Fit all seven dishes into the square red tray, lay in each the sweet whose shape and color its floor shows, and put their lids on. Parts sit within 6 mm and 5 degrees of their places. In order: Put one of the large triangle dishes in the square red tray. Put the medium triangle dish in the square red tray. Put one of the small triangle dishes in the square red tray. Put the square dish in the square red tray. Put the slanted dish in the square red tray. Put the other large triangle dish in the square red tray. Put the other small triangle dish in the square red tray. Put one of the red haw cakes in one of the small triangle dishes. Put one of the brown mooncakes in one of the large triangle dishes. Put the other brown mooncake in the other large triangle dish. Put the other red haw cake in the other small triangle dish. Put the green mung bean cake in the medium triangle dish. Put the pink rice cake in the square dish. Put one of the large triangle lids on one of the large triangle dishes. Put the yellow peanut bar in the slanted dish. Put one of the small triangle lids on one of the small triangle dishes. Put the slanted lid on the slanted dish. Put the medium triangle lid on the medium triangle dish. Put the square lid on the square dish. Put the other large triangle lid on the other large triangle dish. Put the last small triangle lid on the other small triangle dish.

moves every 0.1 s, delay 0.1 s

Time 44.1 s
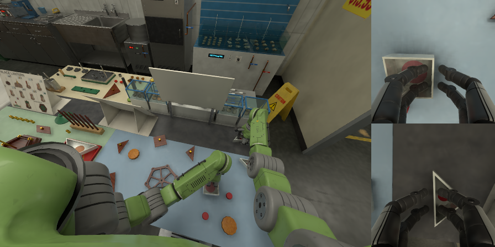C553 R598694364501600499502501600015t518484646i518515647m482516647r482485647e572621290 L536696303500600499510501599018t518516647i518483646m482483647r482517647e470643262

Rm500495500 Lt500495500i500505500m500506500r500494500
Rt500505500i500494500m500495500r500506500 Lt500495500i500506500m500506500r500494500
Rt500505500i500494500m500495500r500506500 Lt500495500i500507500m500506500r500494500
Rt500505500i500494500m500494500r500506500 Lt500495500i500506500m500506500r500494500
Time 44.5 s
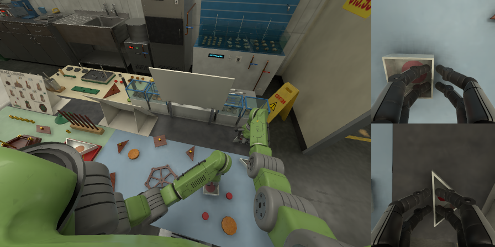C553 R598694364501600499502501600003t518490646i518510647m482510647r482491647e572621290 L536696303500600499510500599006t518510647i518488647m482490647r482511647e470643262

Rt500505500i500498499m500494499r500502499 Lt500495500i500507499m500502499r500494500
Rt500511494i500482490m500483491r500518490 Lt500493497i500510495m500511495r500490495
Rt500522486i500466477m500467478r500534477 Lt500482489i500527484m500528483r500473483
Rt500530478i500456464m500458465r500544464 Lt500472480i500540469m500541468r500461469
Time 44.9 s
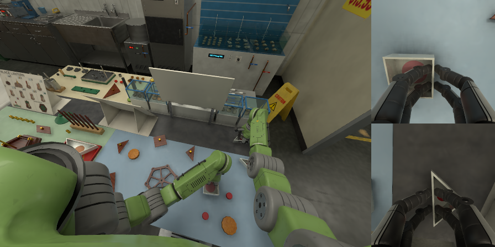C553 R598694364501600499501501600000t518493646i518507647m482508647r482493647e572621290 L536696303500600499510500599000t518507647i518492647m482492647r482507647e470643262

Ri500457466m500459467r500543465 Lt500470479i500542467m500543466r500459467
Rt500528480m500459468r500542466 Lt500471480r500460468
Rt500528481r500542467
hold
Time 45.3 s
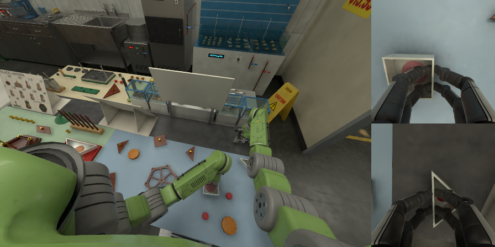C553 R598694364501600499502501600000t518494645i518507646m482507646r482494646e572621290 L536696303500600499510501599000t518505645i518493646m482493646r482506646e470643262

R499498499
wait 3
R499495499 L499498499
R499492499 L499496499
R499487499 L499493500
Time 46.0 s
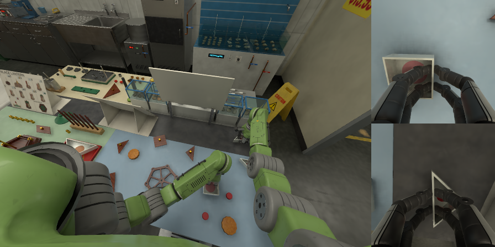C553 R598693364501600499501501600000t518494645i518507646m482507646r482494646e572621289 L536696303500600500510500599000t519505645i518493646m482493646r482506646e470642262

R499484498 L499490499
R499479498 L499487499
R499477497 L499486499
R497478493 L499486499
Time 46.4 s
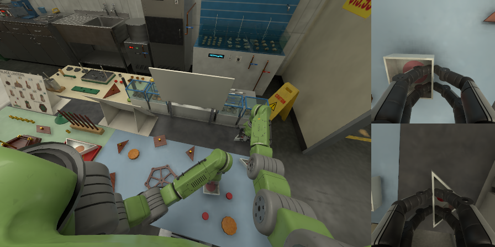C553 R598685364501600499501501600000t518494645i518507646m482507646r482494646e571620288 L536691303500600500510500599000t519505645i518493646m482493646r482506646e470641262

R495481488500499500500 L499485500
R494487487500493500500 L498485500
R494493488499486500500 L496486501
R493497486499483500500 L494487502
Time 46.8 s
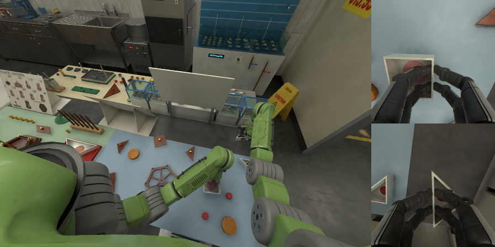C553 R596680359501600499491501600000t518494645i518507646m482507646r482494646e570623284 L535685303500600500510500599000t519505645i518493646m482493646r482506646e471640263

R493497483500482500500 L492488503500498501500
R492496480500481500500 L491491504500495501500
R491495478499482499500 L491494504499491500500
R490496477499482500500 L490495504499489500500
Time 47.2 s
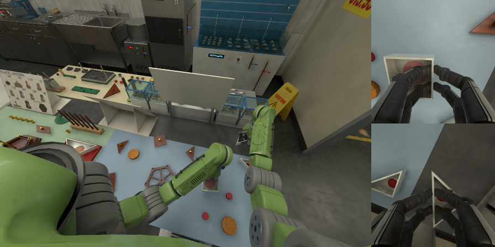C553 R592678352502600500465501594000t518494645i518507646m482507646r482494646e567627277 L532682305500600499503501600000t519505645i518493646m482493646r482506646e470639263

R491496477499482500500 L489495505500489500500
R491496476499481500500 L487495506500489500500
R490496476500481500500 L485495507500489500500
R490496477500482500500 L485495508500489500500
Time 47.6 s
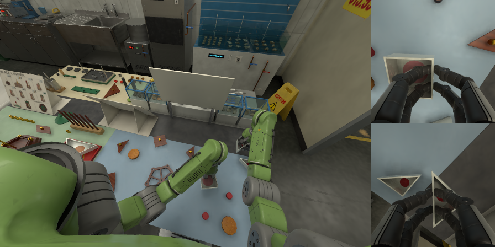C553 R589677343502600500444501583000t518494645i518507646m482507646r482494646e565629270 L527680307500600499489501599000t519505645i518493646m482493646r482506646e468639263

R490496477499482500500e493499481 L485495507500489500500e498500501
R490497477499482500500 L485495508500489501500
R491497477499482500500 L485495508500489501500
R491497477499481500500 L485495508500489500500
